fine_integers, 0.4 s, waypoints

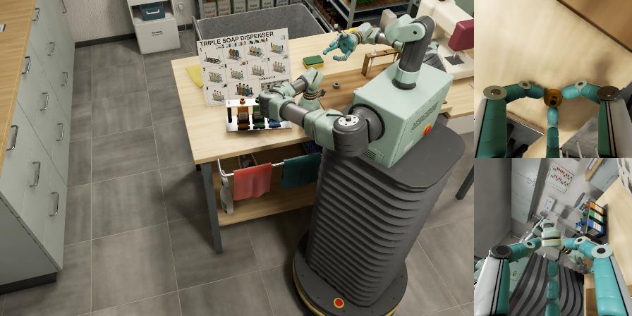R 480 -289 252, 5 100 5, -3 5 -100, 44, tips 0 -30 146, 26 15 146, -26 15 146. L 427 -101 -1, 0 0 -100, -88 -48 1, 32, tips 0 24 132, 21 -12 132, -21 -13 132. Base. Camera -363 997 1231, 51 -44 -74, -68 -73 -4
47978,-28878,25174,-15192,591,-116,4397,0,-3011,14630,2592,1481,14638,-2611,1476,14642,42702,-10099,-101,27009,-15959,-38,3227,0,2379,13232,2094,-1200,13202,-2103,-1253,13201,0,0,0

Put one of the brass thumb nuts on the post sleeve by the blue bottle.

48006,-28867,25173,-15190,590,-113,4381,0,-3018,14628,2605,1480,14632,-2622,1474,14636,42685,-10070,-232,27008,-15956,-60,2167,0,1940,13323,1576,-943,13295,-1578,-956,13295,-7,-14,-2
